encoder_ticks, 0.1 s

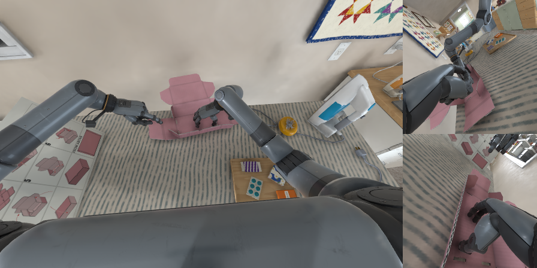R joints 26 20 -29 85 60 -76 -55, 548 -62 924, 1 0 -100, 7 100 0, 61, tips 17 8 123, 27 88 124, 6 83 124, -16 84 121. L joints 21 67 -27 110 110 -62 -60, 485 198 1046, 2 -21 -98, -8 97 -21, 0, tips 36 -79 94, 30 -111 120, 6 -40 66, -13 -37 60. Torso joints 813. Base. Head -5 59. Camera 111 -5 1553, 51 -4 -86, -8 -100 0
2349,2281,1723,3019,2736,1189,1421,61,17,8,123,27,88,124,6,83,124,-16,84,121,2284,2812,1737,3300,3300,1341,1361,0,36,-79,94,30,-111,120,6,-40,66,-13,-37,60,813,0,0,2048,1997,2721

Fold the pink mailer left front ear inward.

2357,2275,1715,2983,2734,1199,1406,46,16,14,123,27,85,125,6,84,125,-16,84,121,2292,2791,1722,3276,3288,1339,1350,0,35,-77,95,30,-110,120,6,-40,64,-13,-37,59,812,0,0,2048,1998,2720
